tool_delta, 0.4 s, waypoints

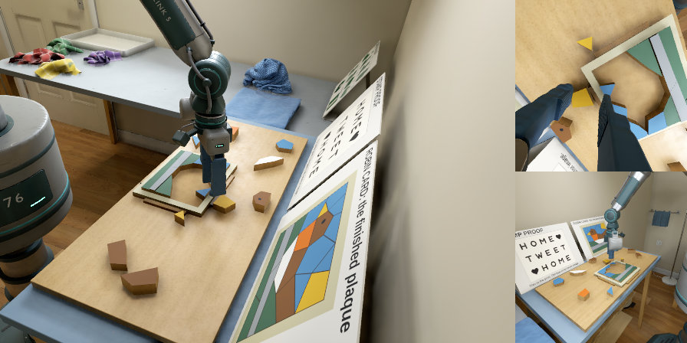R -69 470 620, 0 100 0, -42 0 91, 46. Camera 554, 5 58 81, 100 -9 0

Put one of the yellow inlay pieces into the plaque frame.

R484487499500501551500
